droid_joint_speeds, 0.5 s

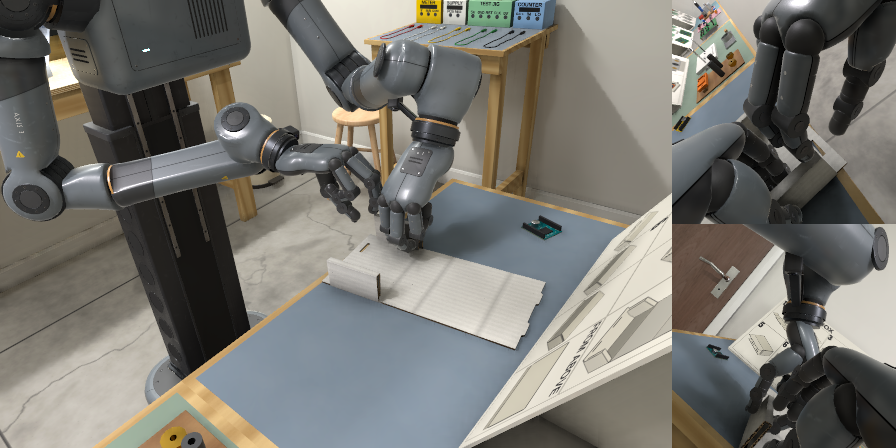R joints -10 13 -51 114 -54 -45 59, 470 19 59, 56 11 -82, 80 17 57, 29, tips 17 24 124, 25 69 125, 6 69 125, -13 40 66. L joints 30 15 -27 95 50 -92 -45, 538 38 26, 0 15 -99, -3 99 15, 11, tips 17 -34 123, 25 -62 125, 6 -61 124, -13 -40 66. Torso joints 689. Base. Camera 884 -459 418, -60 61 -52, 74 66 -8

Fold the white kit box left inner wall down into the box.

[0.00, 0.00, 0.00, 0.00, 0.00, 0.00, 0.00, 0.70, 0.000, 0.000, 0.000, 0.000, 0.000, 0.000, 0.000, 0.000, 0.000, 0.000, 0.000, 0.000, -0.07, 0.01, 0.09, 0.03, 0.10, 0.06, -0.09, 0.82, 0.000, 0.012, 0.000, 0.001, -0.013, -0.001, 0.000, -0.010, 0.000, 0.000, 0.000, -0.003, 0.000, 0.000, 0.000, 0.000]
